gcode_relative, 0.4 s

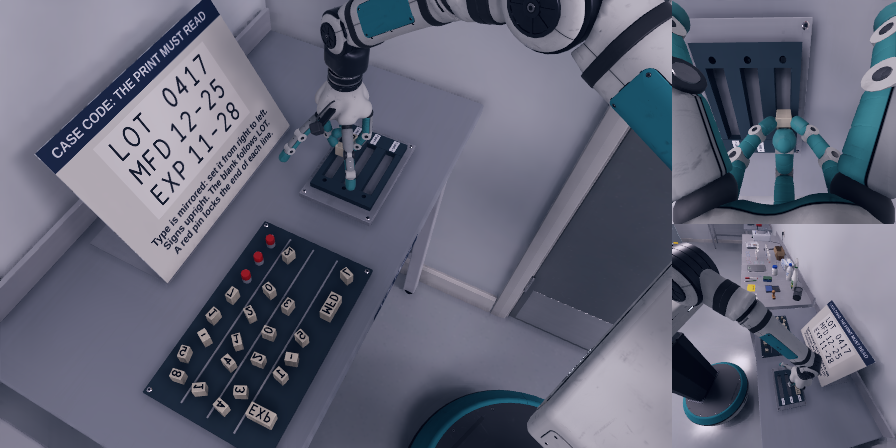R 718 -25 51, -3 8 -100, 83 -55 -7, 88, tips 0 -119 127, 112 -36 129, 10 13 147, 13 -17 94, -16 -6 147. Base. Camera 194 454 849, 41 -37 -83, -66 -75 0

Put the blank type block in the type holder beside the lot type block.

G91 G1 X1.4 Y-2.8 Z-7.6 A0.0 B0.0 C0.0 S73.0
